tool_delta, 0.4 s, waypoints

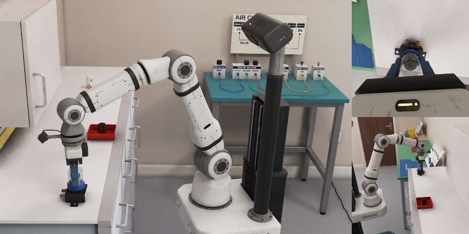R -298 754 1362, 0 100 0, -26 0 97, 49. Camera 825, 1 37 93, 100 -3 0

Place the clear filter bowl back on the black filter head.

R499503502500500588488
